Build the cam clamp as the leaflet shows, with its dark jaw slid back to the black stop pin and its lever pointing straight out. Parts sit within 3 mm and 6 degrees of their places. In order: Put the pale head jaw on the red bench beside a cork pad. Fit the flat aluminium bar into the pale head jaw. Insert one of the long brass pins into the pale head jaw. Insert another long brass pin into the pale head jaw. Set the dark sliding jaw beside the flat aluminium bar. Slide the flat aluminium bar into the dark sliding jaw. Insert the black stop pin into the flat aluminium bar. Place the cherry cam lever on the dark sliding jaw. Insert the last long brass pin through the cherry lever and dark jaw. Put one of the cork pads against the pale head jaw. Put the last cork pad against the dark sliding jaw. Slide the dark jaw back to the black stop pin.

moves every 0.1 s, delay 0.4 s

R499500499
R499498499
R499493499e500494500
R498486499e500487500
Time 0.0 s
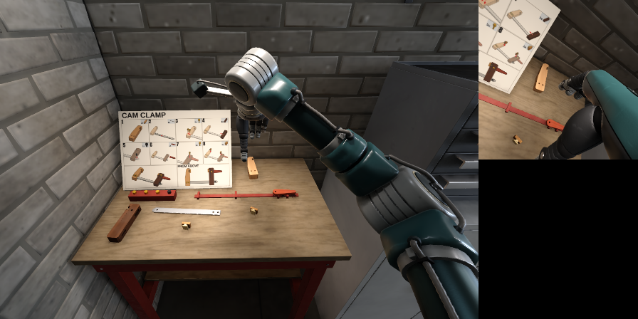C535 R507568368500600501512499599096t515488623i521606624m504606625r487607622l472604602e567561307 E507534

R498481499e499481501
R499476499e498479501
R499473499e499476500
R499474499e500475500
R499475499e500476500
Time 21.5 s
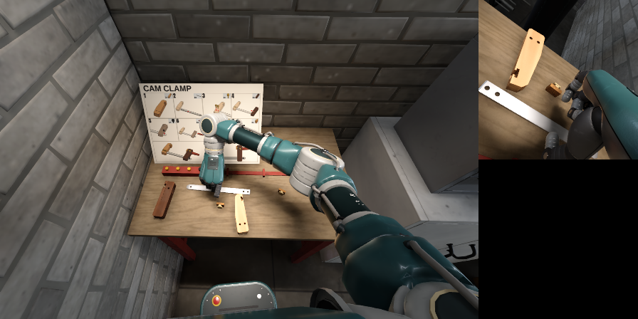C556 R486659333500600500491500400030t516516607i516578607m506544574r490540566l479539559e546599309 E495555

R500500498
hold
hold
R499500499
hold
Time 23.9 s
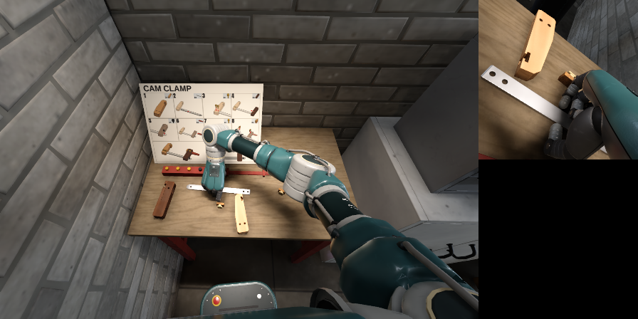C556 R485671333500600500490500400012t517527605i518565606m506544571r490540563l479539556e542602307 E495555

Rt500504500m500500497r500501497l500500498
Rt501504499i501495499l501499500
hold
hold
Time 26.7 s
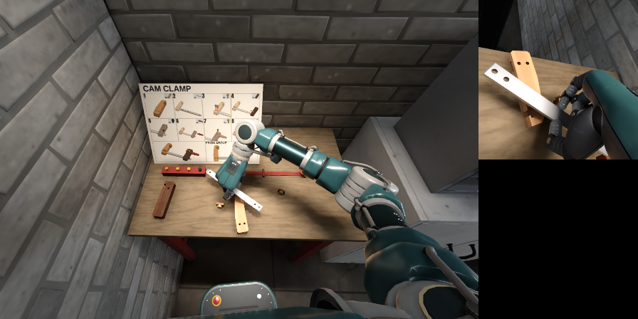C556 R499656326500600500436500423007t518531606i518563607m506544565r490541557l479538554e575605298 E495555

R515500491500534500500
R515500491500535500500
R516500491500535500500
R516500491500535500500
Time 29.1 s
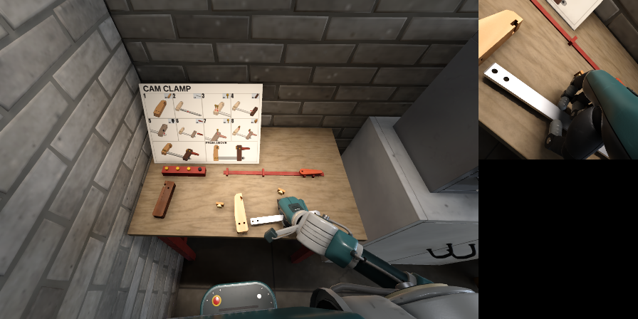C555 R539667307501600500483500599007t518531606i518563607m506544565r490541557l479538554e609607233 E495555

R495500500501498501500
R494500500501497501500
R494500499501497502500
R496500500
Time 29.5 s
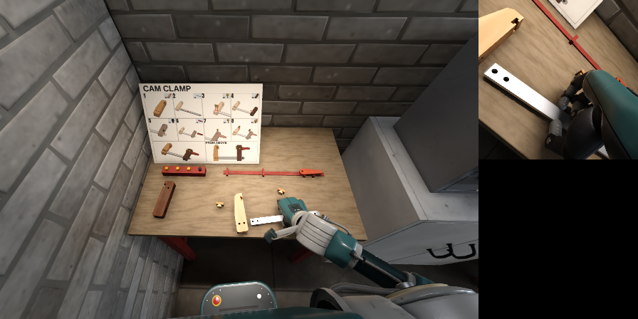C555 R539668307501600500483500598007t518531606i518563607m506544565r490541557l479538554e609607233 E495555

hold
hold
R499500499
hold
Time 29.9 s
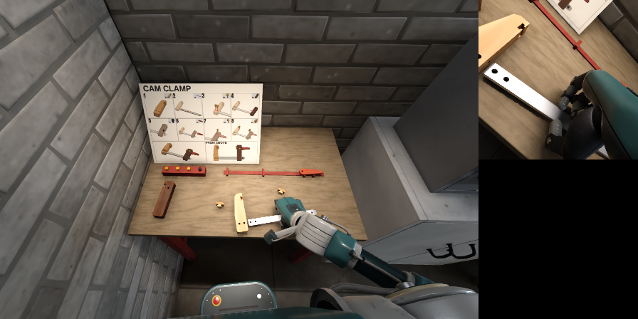C555 R537668307498600501479498598007t518531606i518563607m506544565r490541557l479538554e609607233 E495555

hold
R498500499501500500500
R497500498
R496500498
R494500499
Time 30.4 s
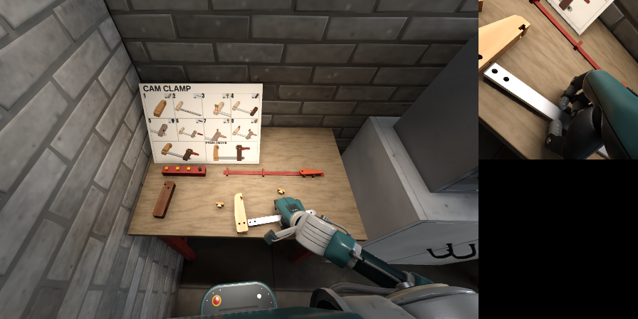C555 R537668307498600501479498598007t518531606i518563607m506544565r490541557l479538554e609607233 E495555

R493500499
R492500498
R491499498
R490499498
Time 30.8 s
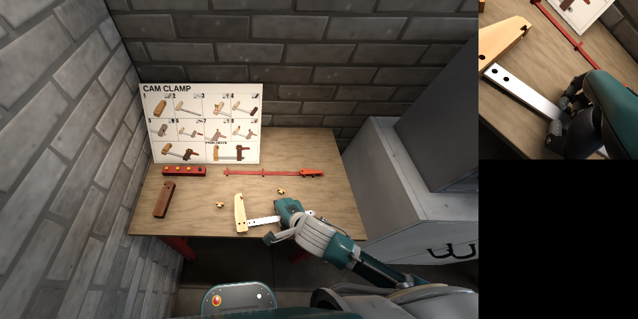C555 R536668307498600502479497598007t518531606i518563607m506544565r490541557l479538554e608608232 E495555

R490499498
R490499498
R490499498
R491500498
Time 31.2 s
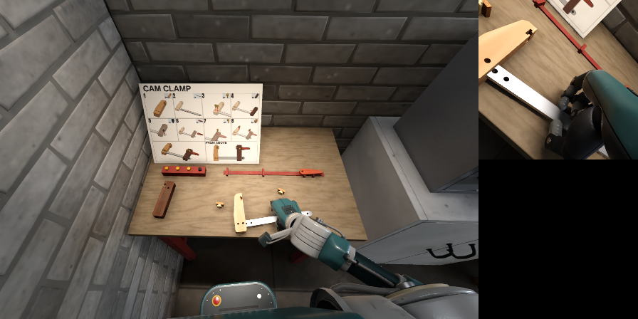C555 R533668306498600502479497598007t518532606i518563607m506544565r490541557l479538554e606610232 E495555

R492500498
R494500499
R496499499
hold
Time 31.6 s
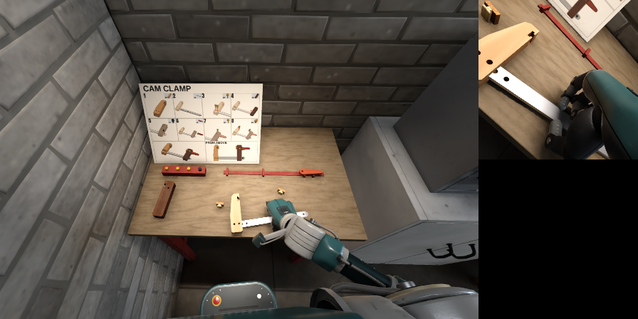C555 R529668306498600502479497598007t518532606i518563607m506544565r490541557l479538554e603613232 E495555

hold
R499500499
hold
hold
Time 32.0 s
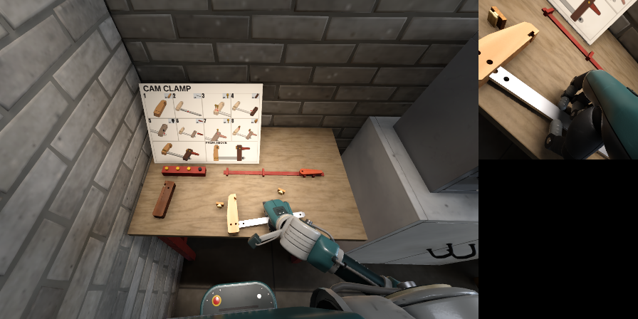C555 R527668305498600502479497598007t518532606i518563607m506544565r490541557l479538554e601615232 E495555

R500501497499503499500
R501501496498505499500
R500500496499504499500
R498500498
R492500499
R487500499
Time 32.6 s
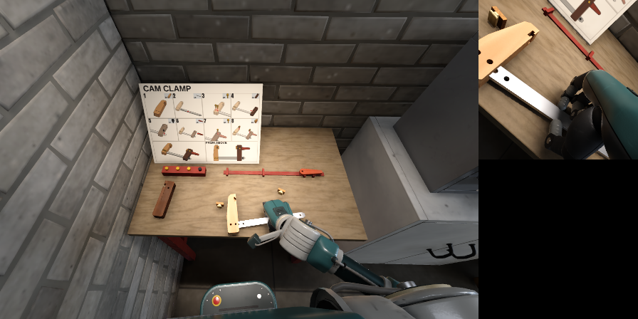C555 R527668305498600502480498598007t518532606i518563607m506544565r490541557l479538554e601616231 E495555

R484499498
R484499498
R489500499
R494500499
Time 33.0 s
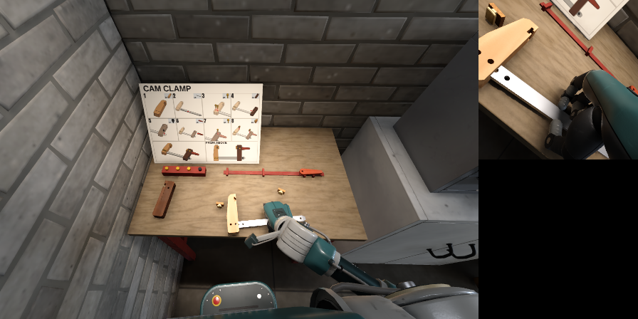C555 R526669304499600501484499599007t518532606i518563607m506544565r490541557l479538554e598617231 E495555

hold
hold
hold
R500498498500502501500
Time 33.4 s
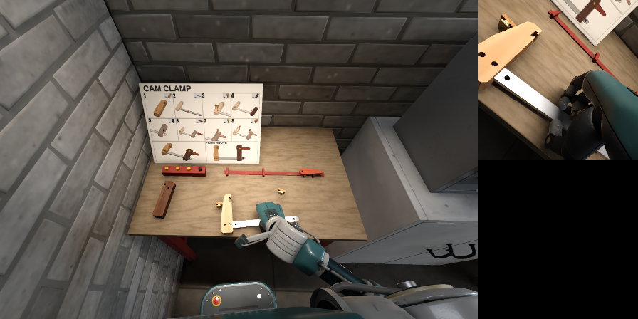C555 R521669303499600501484499599007t518532606i518563607m506544565r490541557l479538554e594621231 E495555

R501497497500504501500
hold
R498499498
R494500499
R489500499
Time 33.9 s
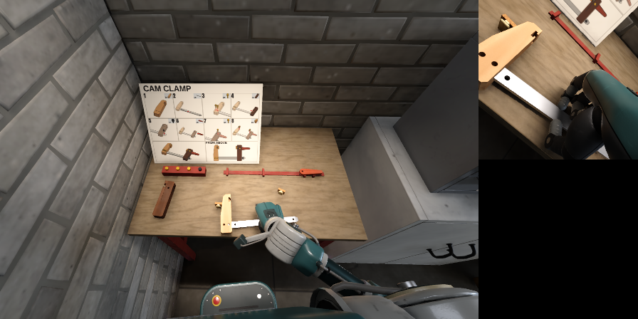C555 R521668303499600501485499599007t518532606i518563607m506544565r490541557l479538554e593622230 E495555

R487499499e492506503
R487499499e492505503
R492499499e495504502
R495500499e498502500
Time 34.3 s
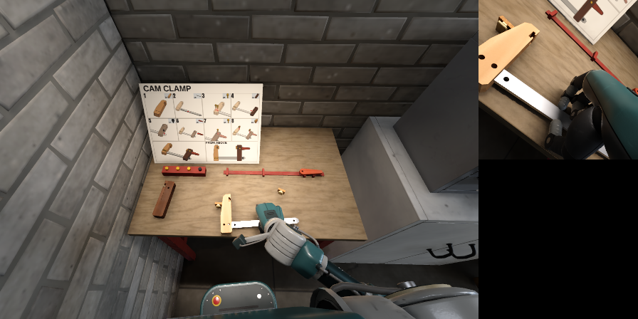C555 R520668302498600501488499599007t518532606i518563607m506544565r490541557l479538554e592622229 E495555

hold
hold
hold
Rt500502499i500497499
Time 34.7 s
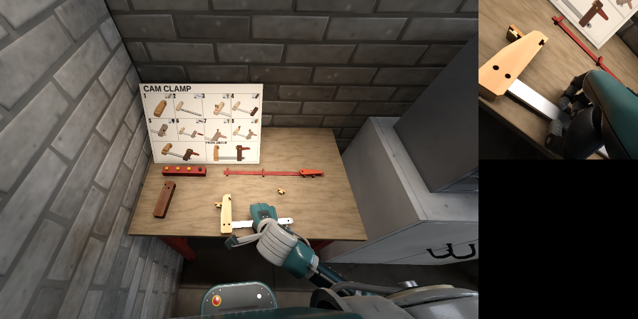C555 R516668302498600501488499599007t518532606i518563607m506544565r490541557l479538554e588625230 E495555

Rt500499500i500499500
Ri500501500
Rt500498500i500502500
Rt500497500i500503500m500500501r500500501
Rt499495500i499505500m500500505r500500503l500500503
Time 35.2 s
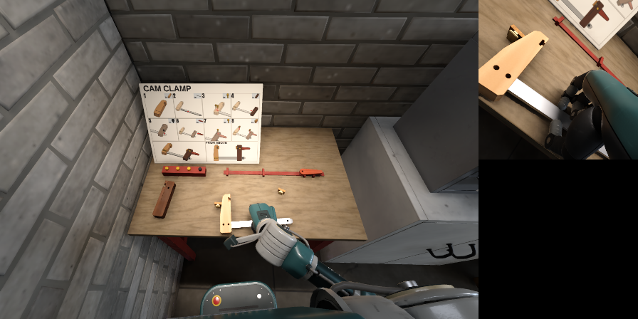C555 R516668302498600501488499599007t518531606i518563607m506544565r490541557l479538554e588625230 E495555

Rm500500506r500499503
Rm500500506l500500503
Ri500501501m500500505r500500502l500501503
Rr500500502l500500501
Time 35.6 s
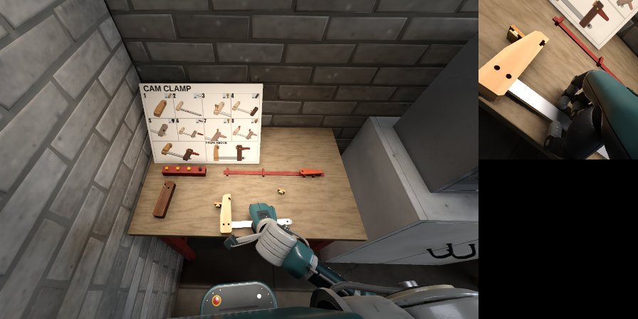C555 R516668302498600501488499599011t518529606i518565607m506544565r490541558l479538555e588625230 E495555

R499497500i500501500l500501501
R499491500m500500501r500500502
R498485500t500499501
R496482501r500500502l501500501
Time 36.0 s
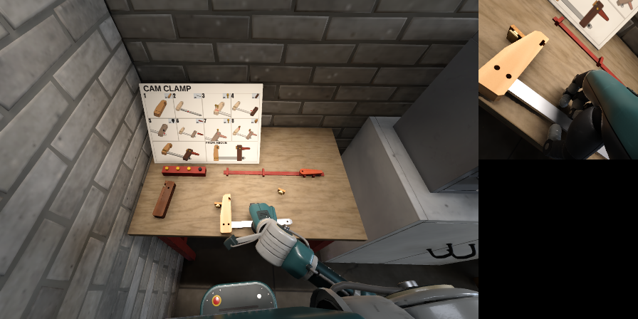C555 R516668302498600501488499599016t517525606i517568608m506543573r490541562l479539559e588625230 E495555

R491481507r500500502
R483481514500498500500
R474484521500495500500
R466489527500492500500
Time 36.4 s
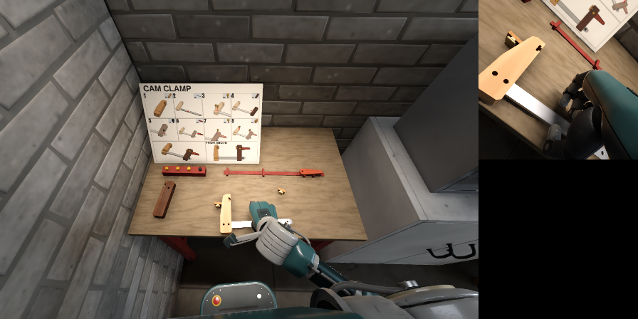C555 R515664302498600501488499599016t517525606i517569607m506543574r491540564l478539559e588625231 E495555

R461494531500490500500
R458497533500487500500e472506545
R458498535500486500500
R458499535501485500500
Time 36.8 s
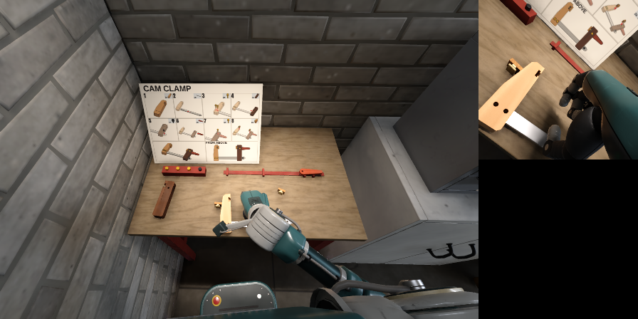C555 R507656309498600501483499599017t517524607i517569607m506543574r491540565l479539560e581629239 E495555

R458499534501484500500
R457499533500484500500
R458499534500485500500
R459500533500486500500
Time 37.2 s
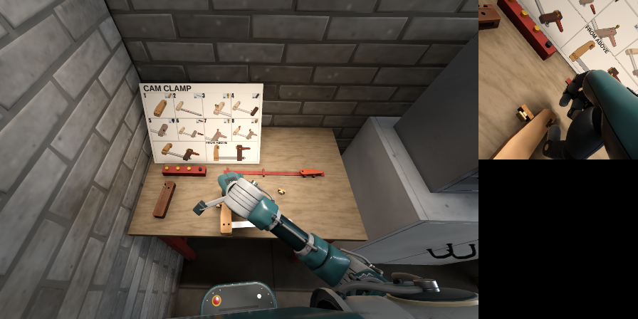C555 R491655323499600500465500594017t517524607i517569607m506543574r491540565l479539560e569632256 E495555

R463500530501488500500
R467500526501490500500
R472500522501492501500
R477500518500493501500
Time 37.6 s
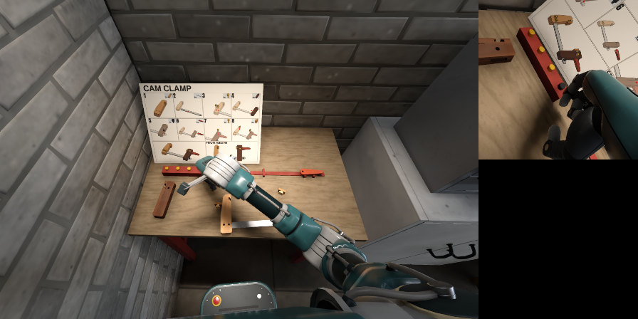C555 R473655337500600500445500584017t517524607i517569607m506543574r491540565l479539560e556630273 E495555

R482501514500495500500
R487503510501497500500
R492504505
hold
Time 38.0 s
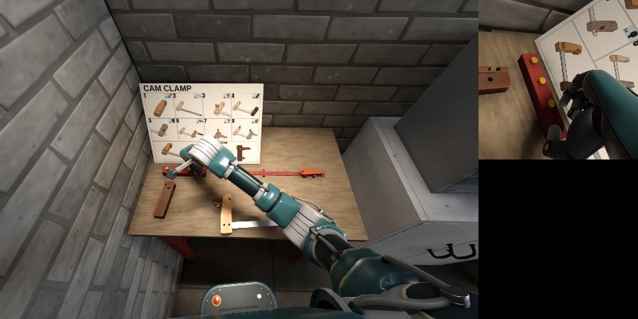C556 R460655348500600500434500575017t517524607i517569607m506543574r491540565l479539560e545624284 E495555

hold
R500500499500500500500
hold
Rt500501499i500499500
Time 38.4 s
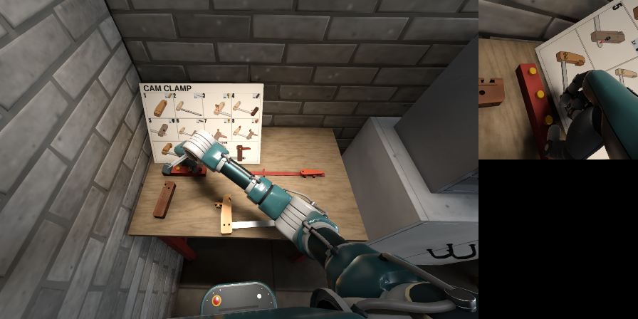C556 R456656352500600500431500572017t517524607i517569607m506543574r491540565l479539560e540621288 E495555

R499502499t500504499i500497499m500500499r499500499l500500499
R499504499t500501500i499500500m499500500r500500501l500500499
R499505499t500503499i500498499m500500499r499500500
R499507499t500500501i500499501m500500501r500500501l500500501
R499509499t500501500i500498500m501500500l500500501
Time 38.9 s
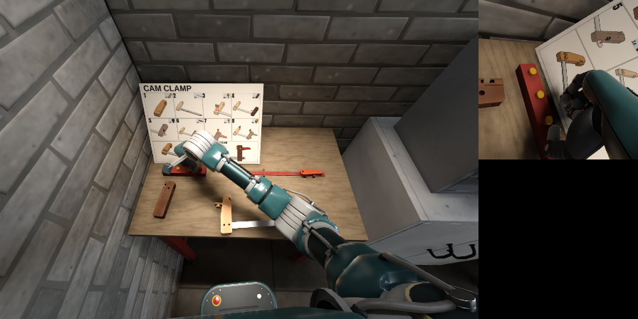C556 R456656352500600500431500572016t517525606i517569607m506543574r491540565l479539560e539621288 E495555

R500509499t500503499i500496499m500500498r500500498l500500498
R500508499t500499500i500501500m500500501r500500501l501500500
R500506499i500501501m500500501r500500501
Rr500500501l500500501
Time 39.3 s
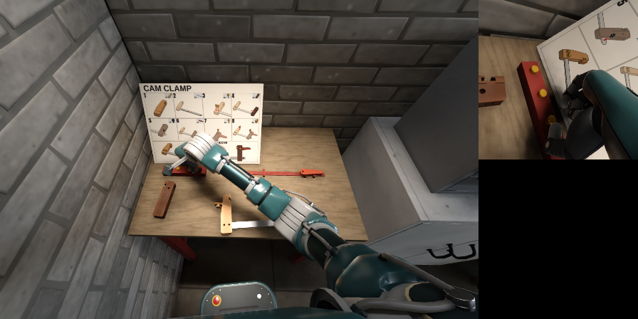C556 R456659352500600500431500572013t517527606i517567607m506543574r490540566l479539560e539622288 E495555

hold
hold
hold
Rt500503500i500497500
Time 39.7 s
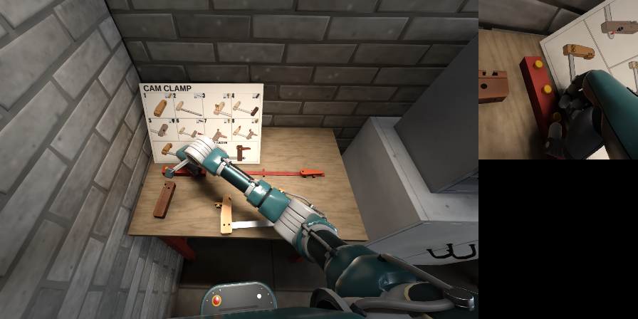C556 R456662352500600500431500573013t517527606i517567608m506543574r490540566l479539560e539622287 E495555

Rt500505500i500495500
Ri500495500
Rt500503500i501495500
Rt500502500i501495500
Rt500502500i500495500
Rt500502500i500495500
Rt500498500i500495500
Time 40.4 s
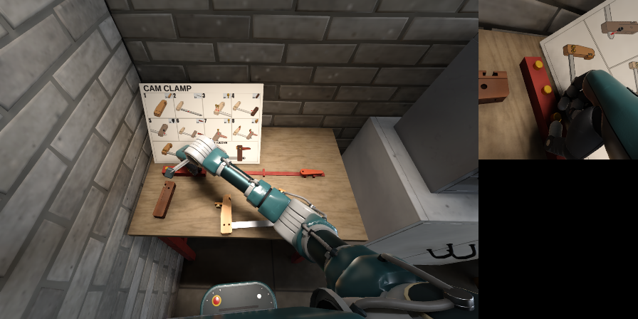C556 R456662352500600500431500572007t517531606i518563608m507543574r490540566l479539560e539622287 E495555

Rt500500499i500498499
Rt501504498i501497497m500500497r500500497l500501498
Rt501506497l501500497
Rt501505498i501497498m500500497r500500497l501501497
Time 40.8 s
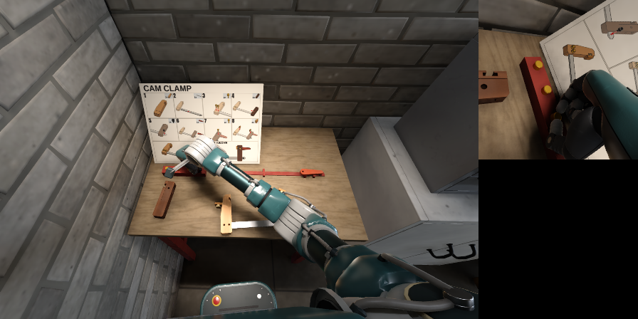C556 R456662352500600500431500572002t517533607i518557609m507543574r490540566l479539560e539622287 E495555

R499499499i500496498m500500497r500500497l501501498
R499496499i500495498m500500497r500500497l500500498
R499492499m500500497r500500497l500500498
R499485499
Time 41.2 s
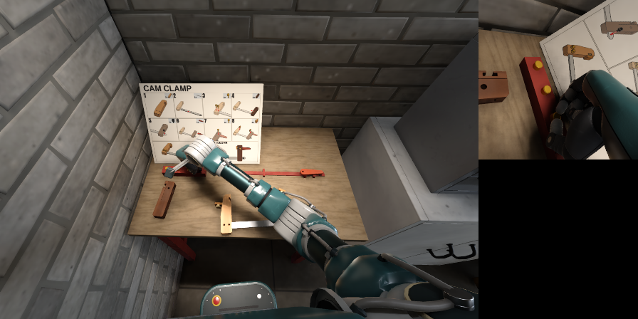C556 R456662352500600500431500572002t518533606i519556608m507543572r490540564l479539558e539622287 E495555

R500481498i501495497m500500497r500501497l500501498
R505480493500501500500
R511482485500503500500m500500497r500501498l500501498
R519489474499507501500
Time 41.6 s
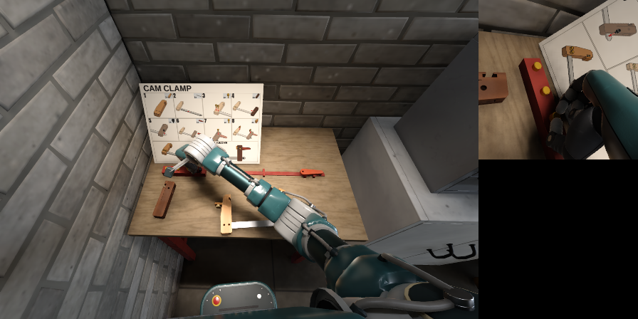C556 R456661352500600500431500572001t518534606i518557608m507543568r490540560l479540555e539622287 E495555

R525495466499511501500m500501498r500501499l500501498e524514477
R530499459499515500500
R532500456499518500500
R532501456499519500500m500501499r499501499
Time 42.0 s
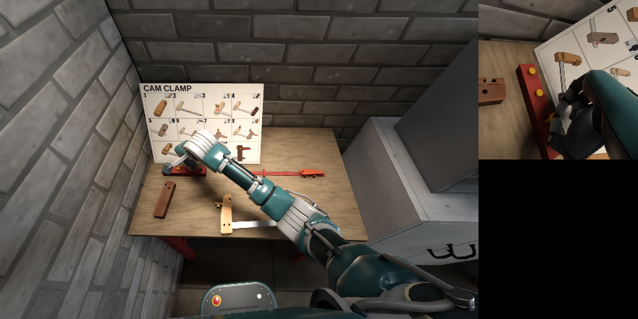C556 R458653349500600500433500574001t518534606i518556608m507543565r490541558l478541553e542622287 E495555

R532501457499520500500
R531500457499520500500
R531501457499519500500
R529501460499517500500
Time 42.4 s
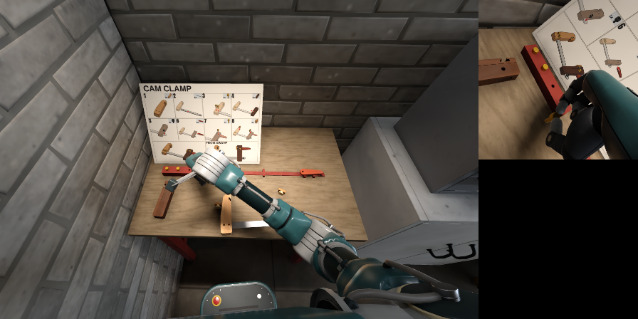C556 R470652334498600499449500586002t518534606i518556608m507544563r490542557l478542551e552630274 E495555

R526501464499515500500
R522501470499511500500
R518502475499508499500e514499478
R512504482499505499500e512498485
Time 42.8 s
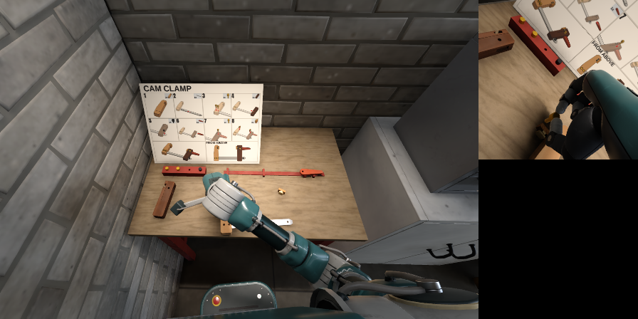C555 R483652317496600499474500597002t518534606i518556608m507545563r490543556l478542551e559635257 E495555

R508507488t499502499i501496498m500500501l501500501e510498489
R503507493t499501499i501497499m500499502r500500502l501499502e507498493
R501506497m500499504r500499503l501499503
R499504499
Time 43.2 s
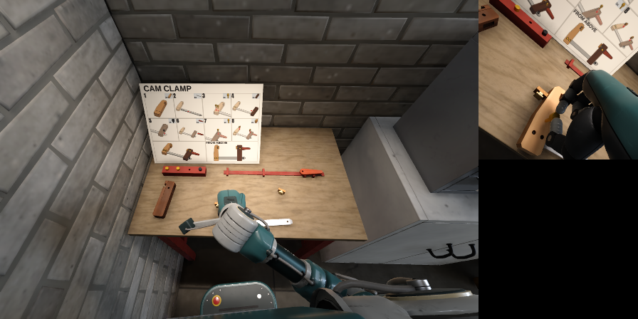C555 R493652304495600499491501600002t518534606i518556608m507545563r490543556l478542551e565635244 E495555

Ri500497498m500500503r500499502l500499502
hold
hold
R499501499505501499500
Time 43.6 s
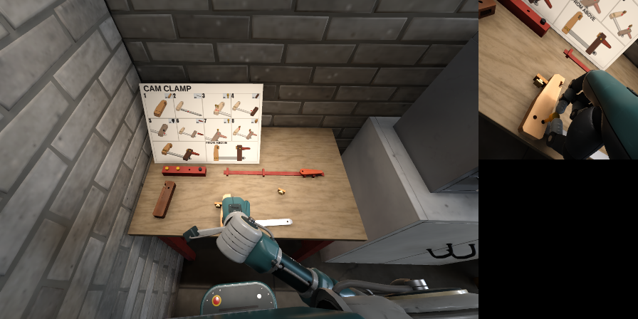C555 R495655301496600498493501600002t517534606i519556608m507544565r490542558l479541553e568635241 E495555

R499502498509501499500
R499503497507500499500
R500504498
R500504501
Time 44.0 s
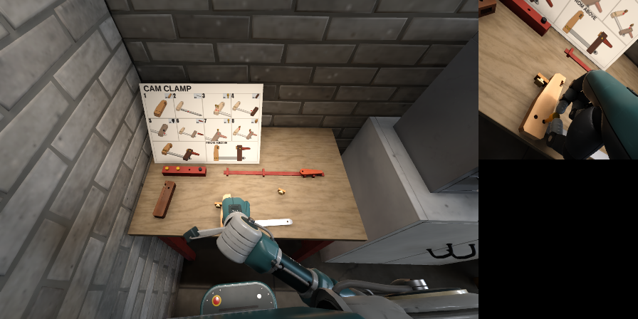C555 R495655301496600498493501600002t517534606i518556608m507544568r490541560l478540554e569634240 E495555

R500504501
R499503500
R499503499
hold
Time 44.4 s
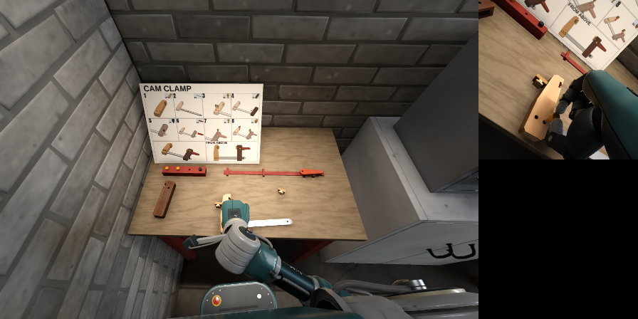C555 R495656301497600507493493600002t517534606i518556608m507544568r490541560l478540554e570634238 E495555

hold
hold
R499502500
R499505500
